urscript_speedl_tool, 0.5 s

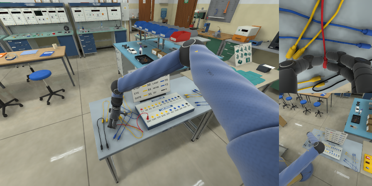R -197 747 544, -19 98 -7, -20 -11 -97, 5, tips 0 -16 158, 15 10 160, -15 14 160. Base. Head -5 38. Camera 752, 0 62 78, 100 0 0

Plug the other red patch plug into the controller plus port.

speedl(in_tool([0.000, 0.000, 0.000, 0.00, 0.00, 0.00]), a=5)
rq_move(224)
set_thumb([0.000, -0.004, 0.002])
set_index([0.000, 0.009, -0.001])
set_middle([0.000, 0.004, 0.000])
set_base([0.000, 0.000, 0.000])
set_head([0.00, 0.00])
